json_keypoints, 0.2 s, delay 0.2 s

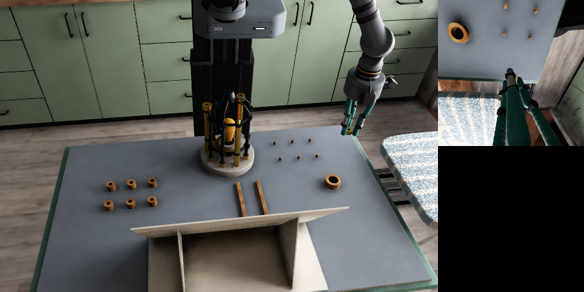R 407 378 97, 0 0 -100, -59 -81 0, 24. Base. Camera 1279 -61 863, -72 3 -69, 3 100 1
{"arm": {"points": [407.1, 377.4, 216.8, 420.6, 395.4, 96.9, 394.4, 359.8, 96.8]}, "base": [0.0, 0.0, 0.000]}

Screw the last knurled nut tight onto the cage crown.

{"arm": {"points": [420.2, 323.4, 246.8, 422.4, 342.9, 126.9, 418.4, 304.2, 126.8]}}
